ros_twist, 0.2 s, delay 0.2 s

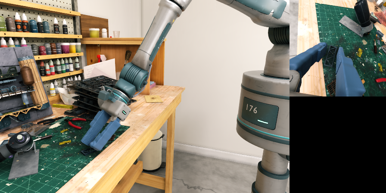R 782 -76 28, 68 21 -70, 34 -94 4, 32. Camera 853 500 316, -39 -88 -26, -91 40 0

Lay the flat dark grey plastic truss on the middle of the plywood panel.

twist: {linear: {x: -0.003, y: 0.000, z: -0.019}, angular: {x: 0.00, y: -0.02, z: 0.00}}
gripper: {position: 0.032}
